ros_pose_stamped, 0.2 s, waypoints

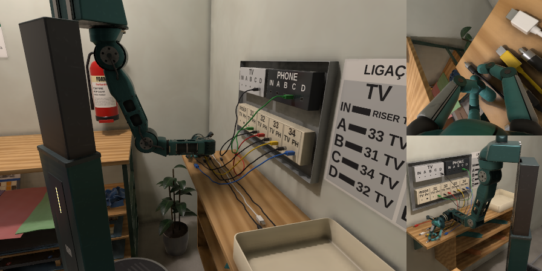R 468 -49 17, 36 60 -72, -37 -62 -70, 25, tips 0 30 107, 14 8 149, -14 8 149. Base. Camera -421 -826 493, 75 60 -30, 63 -78 1
pose: {position: {x: 0.4678, y: -0.0488, z: 0.0166}, orientation: {x: -0.894, y: 0.246, z: -0.101, w: 0.362}}
gripper: {position: 0.0246}
thumb: {thumb_x: 0.0000, thumb_y: 0.0297, thumb_z: 0.1065}
index: {index_x: 0.0138, index_y: 0.0080, index_z: 0.1494}
middle: {middle_x: -0.0141, middle_y: 0.0081, middle_z: 0.1491}
base: {forward: 0.0000, left: 0.0000, turn_left: 0.000}

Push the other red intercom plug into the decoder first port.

pose: {position: {x: 0.4680, y: -0.0487, z: 0.0157}, orientation: {x: -0.894, y: 0.246, z: -0.101, w: 0.361}}
gripper: {position: 0.0358}
thumb: {thumb_x: 0.0000, thumb_y: 0.0297, thumb_z: 0.1058}
index: {index_x: 0.0228, index_y: 0.0130, index_z: 0.1473}
middle: {middle_x: -0.0211, middle_y: 0.0121, middle_z: 0.1521}
base: {forward: -0.0001, left: 0.0000, turn_left: 0.000}
